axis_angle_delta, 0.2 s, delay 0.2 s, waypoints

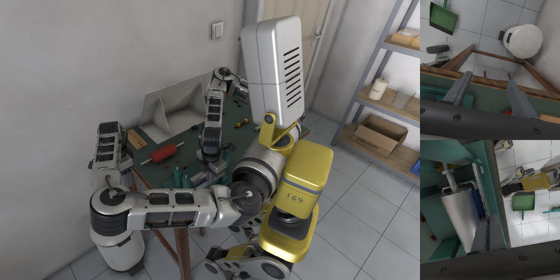R 234 47 95, 1 1 -100, -95 31 0, 3. L 481 231 140, 1 0 -100, 96 -30 1, 60. Base. Camera -56 574 805, 37 -66 -65, -86 -50 2

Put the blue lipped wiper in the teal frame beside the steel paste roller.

right position: -0.3 0.1 0.1; rotation: -0.22 0.03 0.97 2.1; gripper: 0.0
left position: 0.0 0.0 0.0; rotation: -0.76 0.64 0.13 0.7
base: 0.0 0.0 0.0
